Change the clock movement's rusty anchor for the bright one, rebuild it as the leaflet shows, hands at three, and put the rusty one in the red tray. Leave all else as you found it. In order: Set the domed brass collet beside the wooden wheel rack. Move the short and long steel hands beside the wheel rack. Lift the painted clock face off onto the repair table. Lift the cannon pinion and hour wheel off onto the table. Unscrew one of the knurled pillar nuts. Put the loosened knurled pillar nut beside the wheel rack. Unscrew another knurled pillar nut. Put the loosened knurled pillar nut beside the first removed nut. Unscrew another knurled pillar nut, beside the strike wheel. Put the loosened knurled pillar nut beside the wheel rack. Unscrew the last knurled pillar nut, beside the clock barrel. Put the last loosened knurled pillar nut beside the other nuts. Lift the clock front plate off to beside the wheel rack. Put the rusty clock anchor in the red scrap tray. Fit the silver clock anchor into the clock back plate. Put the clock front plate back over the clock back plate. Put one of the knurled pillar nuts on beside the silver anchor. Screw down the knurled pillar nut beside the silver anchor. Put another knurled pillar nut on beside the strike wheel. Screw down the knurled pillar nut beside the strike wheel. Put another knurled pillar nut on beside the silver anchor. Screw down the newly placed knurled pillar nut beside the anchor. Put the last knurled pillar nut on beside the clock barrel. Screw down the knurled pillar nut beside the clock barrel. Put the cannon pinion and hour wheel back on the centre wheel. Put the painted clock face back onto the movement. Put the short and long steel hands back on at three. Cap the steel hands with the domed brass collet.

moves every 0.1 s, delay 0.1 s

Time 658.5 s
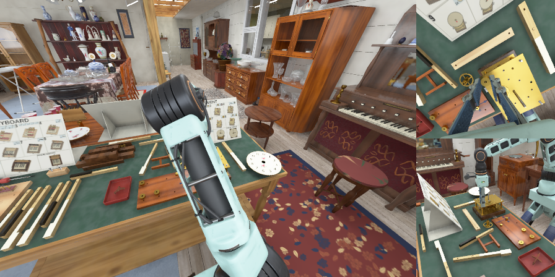C535 R486620397501600500600499502025e484527313

hold
R500500500500500500515
R500500500500500500514
hold
hold
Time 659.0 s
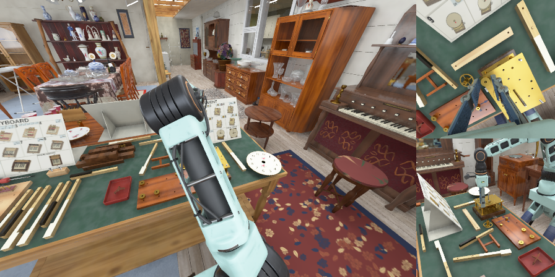C535 R486620397501600500600499501039e483527312

hold
hold
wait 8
R500500500500497500500
R500500500500486500500
R500500500500475500500
